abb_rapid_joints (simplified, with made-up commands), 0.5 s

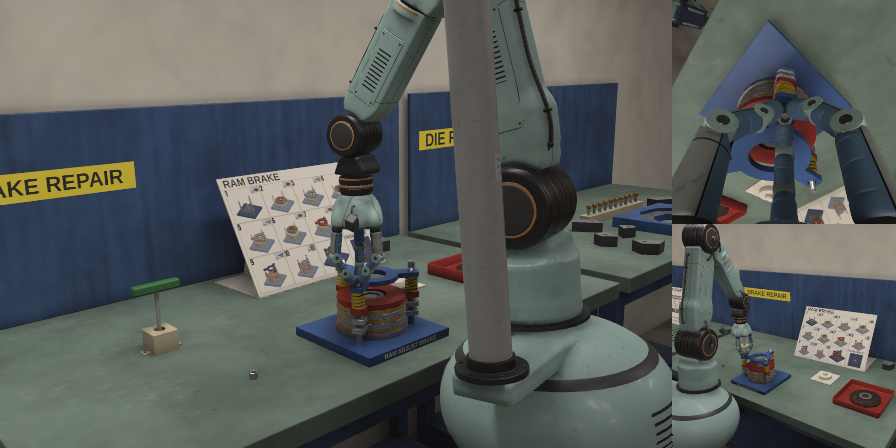R joints -4 2 140 -1 32 0, 289 23 147, -1 0 -100, 100 9 -1, 8, tips 0 -10 146, 10 5 146, -12 7 146. Torso joints 307. Base. Camera -452 895 491, 66 -72 -21, -74 -67 -3
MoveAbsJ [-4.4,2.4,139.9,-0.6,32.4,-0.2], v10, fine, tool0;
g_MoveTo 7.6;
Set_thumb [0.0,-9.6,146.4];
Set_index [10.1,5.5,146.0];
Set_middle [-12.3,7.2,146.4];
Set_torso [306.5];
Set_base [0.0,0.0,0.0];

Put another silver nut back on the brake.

MoveAbsJ [-4.6,3.3,139.8,-0.4,31.6,51.2], v10, fine, tool0;
g_MoveTo 0.0;
Set_thumb [0.0,1.1,141.0];
Set_index [-2.9,-1.8,138.8];
Set_middle [0.9,-1.8,138.2];
Set_base [0.1,0.0,0.0];
